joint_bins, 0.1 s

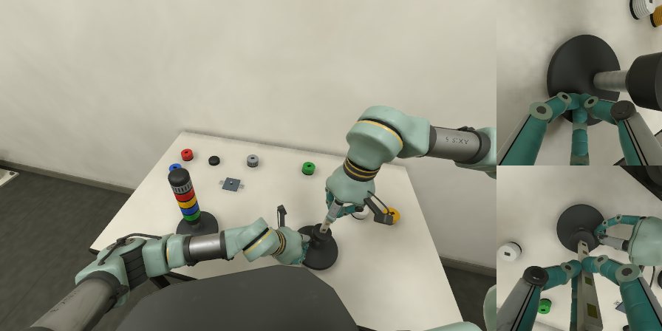R joints 83 63 -80 136 -128 116 147, 342 -275 941, 0 1 -100, 38 92 0, 3, tips 0 -5 145, 11 6 146, -10 5 146. L joints 47 4 -87 105 -165 72 -1, 336 -219 774, 13 -64 -76, 15 -74 65, 0, tips 0 6 146, 5 -2 146, -5 -2 146. Torso joints 352. Base. Head -10 45. Camera 104 -16 1388, 69 -12 -71, -18 -98 0

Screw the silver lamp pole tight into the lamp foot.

128 128 128 128 128 128 128 5 128 124 129 135 131 131 120 132 132 128 128 128 128 128 128 128 90 128 128 128 128 128 128 128 128 128 128 128 128 128 128 128
